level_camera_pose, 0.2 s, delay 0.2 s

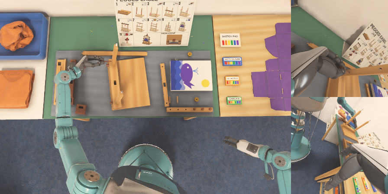R 456 1014 -69, 0 100 0, -86 0 51, 96, tips 15 -12 123, 21 106 124, 4 106 125. L -232 1023 377, 96 27 12, 24 -48 -84, 5, tips 16 -36 124, 24 -54 125, 6 -58 125. Base. Camera 1154, 0 98 18, 100 0 0
R614754233500600500414500551096t500500500i500500500m500500500 L442756344596527512524452416005t500500500i500500500m500500500 B500500500

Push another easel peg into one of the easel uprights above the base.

L443756344596526512524452416000t500494498i499503499m500505498
